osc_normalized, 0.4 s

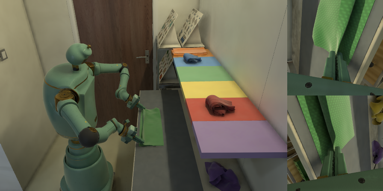R 495 -233 877, 79 1 -61, 61 1 79, 2. L 495 153 877, 79 0 -62, -62 0 -79, 3. Base. Camera 561 -1238 1767, -4 87 -49, 100 3 -3

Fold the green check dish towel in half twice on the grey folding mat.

[0.028, 0.004, 0.052, -0.003, 0.022, -0.008, 0.42, 0.032, 0.007, 0.052, 0.007, 0.014, -0.001, 0.43, 0.000, 0.000, 0.000]
